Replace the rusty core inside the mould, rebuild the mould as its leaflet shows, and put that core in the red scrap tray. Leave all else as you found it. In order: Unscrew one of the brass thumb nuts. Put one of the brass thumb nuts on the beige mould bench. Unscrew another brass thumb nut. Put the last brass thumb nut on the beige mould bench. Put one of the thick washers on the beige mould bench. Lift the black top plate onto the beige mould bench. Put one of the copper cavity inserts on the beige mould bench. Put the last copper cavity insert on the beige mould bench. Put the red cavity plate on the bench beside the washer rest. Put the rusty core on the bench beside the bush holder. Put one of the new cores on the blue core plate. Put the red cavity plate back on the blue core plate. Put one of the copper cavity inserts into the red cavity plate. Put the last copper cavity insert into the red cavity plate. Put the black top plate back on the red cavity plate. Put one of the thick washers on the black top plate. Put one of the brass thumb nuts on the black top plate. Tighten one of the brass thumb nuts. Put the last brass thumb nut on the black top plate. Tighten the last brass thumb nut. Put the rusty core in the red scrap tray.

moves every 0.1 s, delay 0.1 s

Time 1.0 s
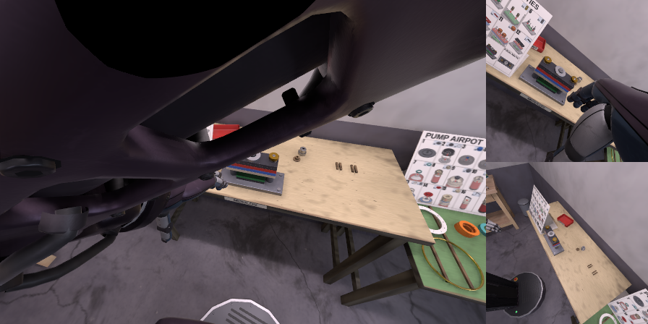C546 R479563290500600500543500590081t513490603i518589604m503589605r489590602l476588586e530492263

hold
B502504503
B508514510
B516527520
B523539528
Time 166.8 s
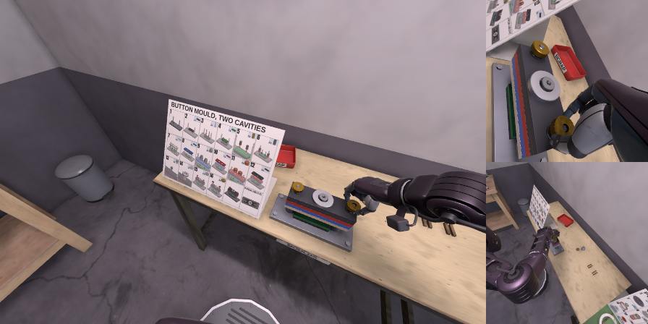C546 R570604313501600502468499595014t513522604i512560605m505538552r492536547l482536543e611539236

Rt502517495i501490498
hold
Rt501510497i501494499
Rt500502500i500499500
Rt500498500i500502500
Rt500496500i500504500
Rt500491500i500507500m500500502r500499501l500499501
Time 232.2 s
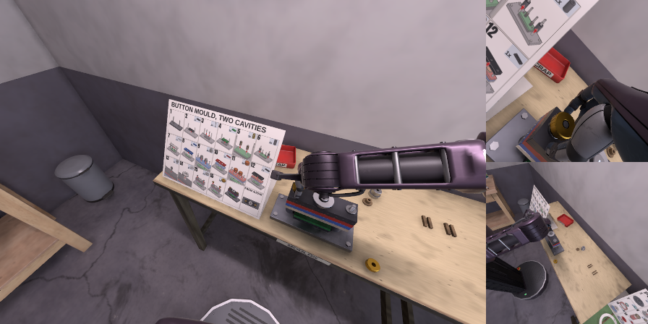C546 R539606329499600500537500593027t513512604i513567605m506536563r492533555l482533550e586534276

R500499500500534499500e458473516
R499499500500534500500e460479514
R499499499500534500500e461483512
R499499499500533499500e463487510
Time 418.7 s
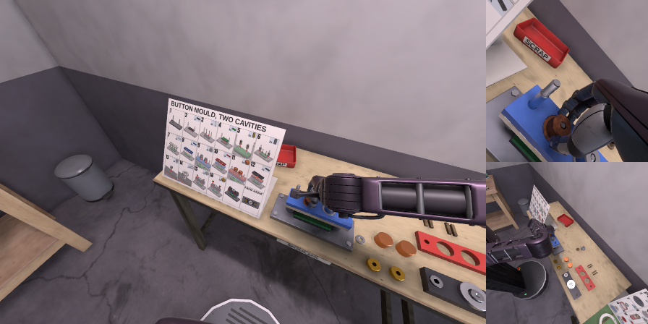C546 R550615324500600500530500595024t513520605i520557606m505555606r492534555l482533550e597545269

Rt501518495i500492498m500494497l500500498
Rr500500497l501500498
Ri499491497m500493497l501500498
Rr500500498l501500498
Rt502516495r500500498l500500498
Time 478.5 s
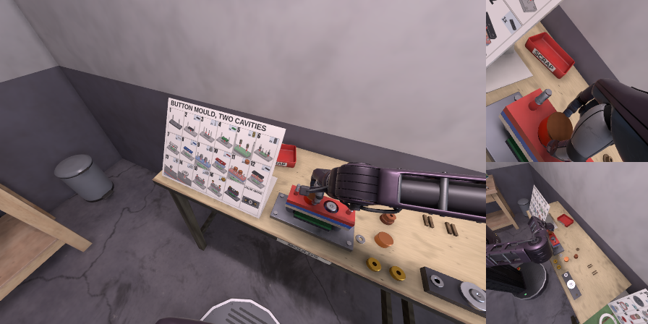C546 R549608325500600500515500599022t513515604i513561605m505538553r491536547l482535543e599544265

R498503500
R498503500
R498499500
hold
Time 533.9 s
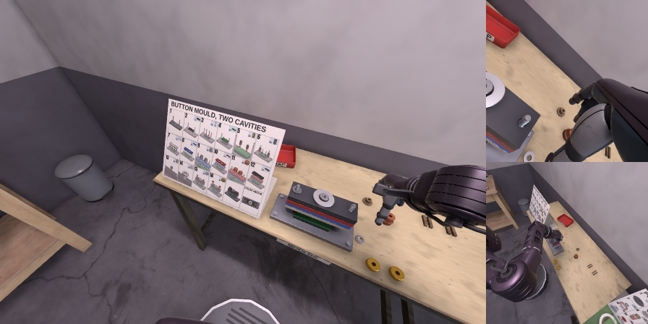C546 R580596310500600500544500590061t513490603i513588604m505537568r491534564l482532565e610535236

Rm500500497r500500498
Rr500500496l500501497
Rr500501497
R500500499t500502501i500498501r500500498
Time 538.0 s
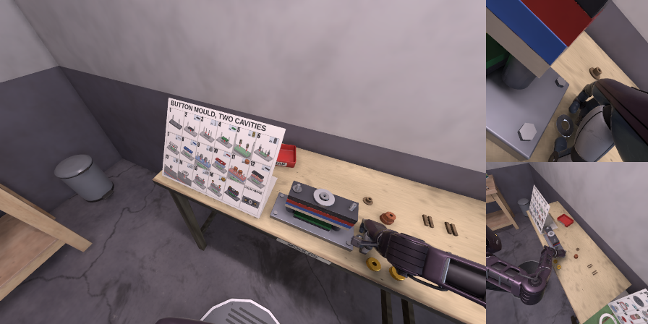C546 R589642306500600500544500590022t513515590i514564591m505537563r492534555l482532550e612565236

R499499500
hold
hold
R499500500
Ri499500500
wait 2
R500500500
R500500499
hold
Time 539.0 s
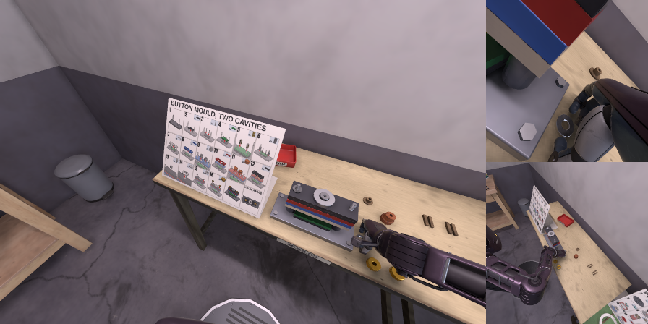C546 R589642306500600500544500590022t513515590i513564591m505537563r492534555l482532550e613565236

hold
hold
hold
hold
R499501500
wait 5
Rt501505500i500495501
hold
Ri501495500
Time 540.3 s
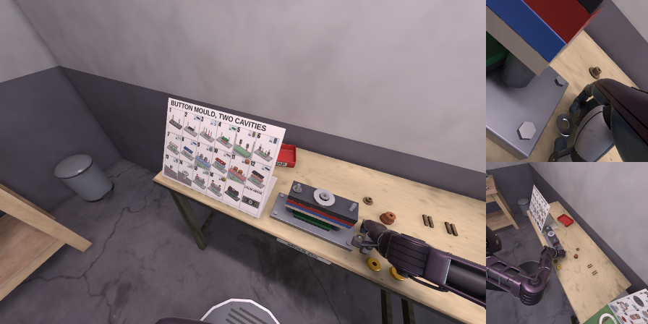C546 R590642306500600500544500590021t513516590i514563591m505537563r492534555l482532550e613565235

Ri500495500
Rt500501500i500495500
R499500500t500502500i500495500
Ri500500501
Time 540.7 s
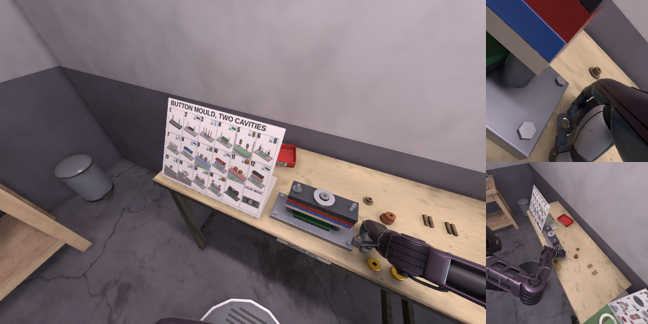C546 R590643305500600500544500590014t514521590i514557591m505537563r492534555l482532550e613565235

Rt500501499i500499499m500500499l501501499
Rt500503499i500497499m500500497r500500498l501500498
R499501500l501500498
Ri501496499m500500497r500500497l500500498
Rm500500497l500500498
Rr500500498l500500498
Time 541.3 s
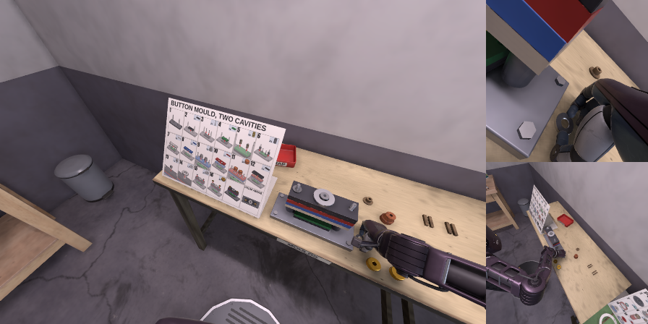C546 R590643305500600500544500590012t514522590i515555591m505537559r492534552l482533548e613565235

Rt501503499m500500497r500500498
Ri500496499l500501498
Rm500500498r500501498
Rm500501498
Rl500501499
hold
Rr499501499
hold
R499499500
R499496500
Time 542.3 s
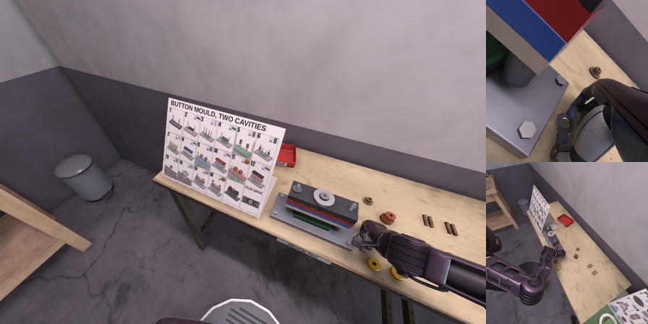C546 R590643305500600500544500590012t514522590i514556591m505538554r491535548l482534544e613565235

R499493500
R499494501t500501499
Ri500497499m500499501r500500501l500500501
R499499500m500499502
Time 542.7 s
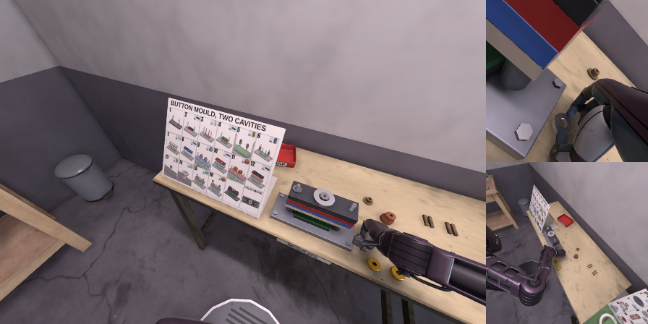C546 R590641305500600500544500590012t515522590i514555591m505538554r491535548l482534544e613564235

Rr500500502
Rt499500500m500500502l501499501
hold
hold
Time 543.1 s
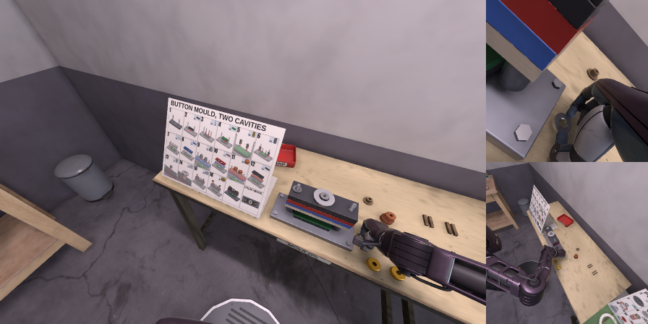C546 R590641305500600500544500590011t515522590i514555591m505537556r491535550l482534545e613564235

Rt500502499i500497499
hold
hold
hold
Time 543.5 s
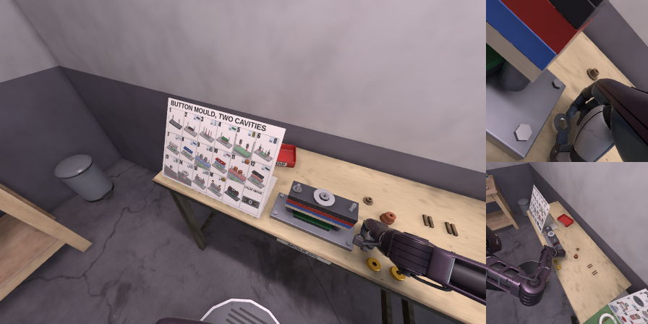C546 R590641305500600500544500590011t514522591i514555592m505537557r491535551l482534546e613564235

hold
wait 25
R499496500
R499493500
R499488500
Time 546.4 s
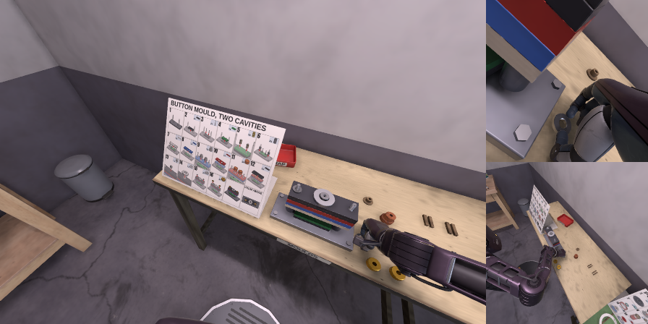C546 R590640305500600500544500590011t514522591i514555592m505537557r491535551l482534546e613564235

R498484500
R499480501
R499477501
R499473501
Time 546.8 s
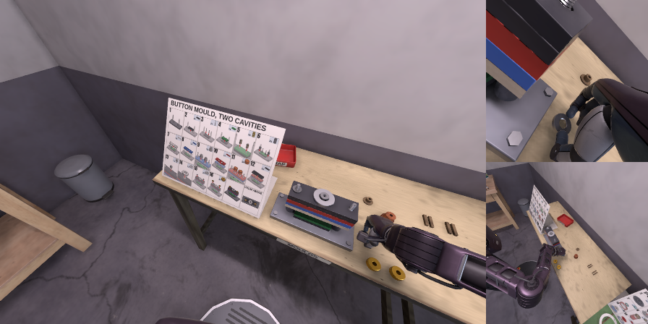C546 R590634306500600500544500590011t514522591i514555592m505537557r491535551l482534546e613561233

R498469501
R498466502
R497464502
R496464501
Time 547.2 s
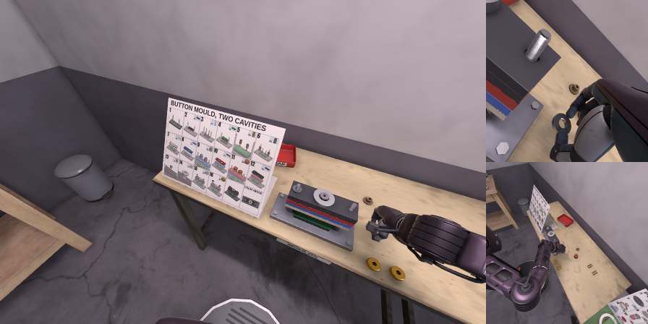C546 R589622306500600500544500590011t514522591i514555592m505537557r491535551l482534546e614556231

R494463500e500481495
R491463501
R487465503
R481472507
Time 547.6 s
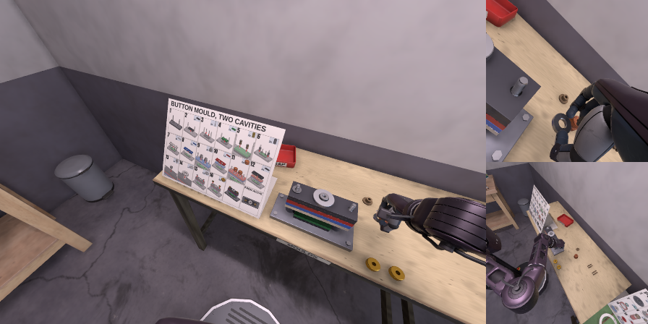C546 R587609306500600500544500590011t514523590i514555592m505537557r491535551l482534546e614550230

R477480510
R475489511
R476497510
R479502509
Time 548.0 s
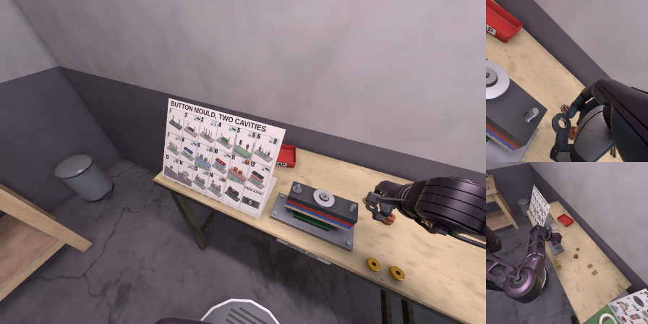C546 R579602310500600500544500590011t514523590i514555592m505537557r491535551l482534546e612545236

R482504507e494496519
R487504506
R490503504e495494510
hold
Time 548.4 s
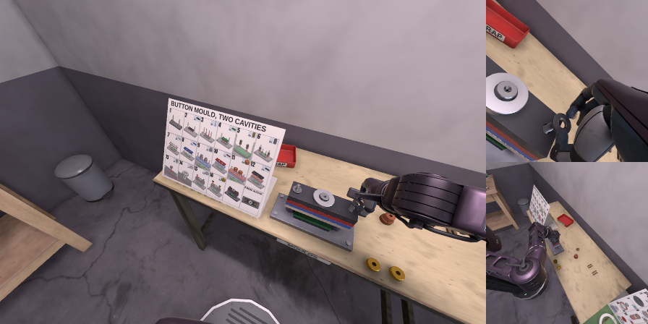C546 R573603313500600500544500590011t514523590i514555592m505537557r491535551l482534546e610544244

hold
hold
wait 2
R499501500
R499502499
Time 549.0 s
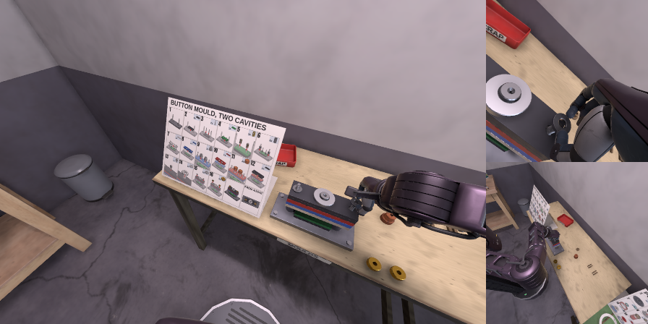C546 R573603313500600500544500590011t514523590i514555592m505537557r491535551l482534546e609542245

R500503499
R500503499
R499503500
R499503500
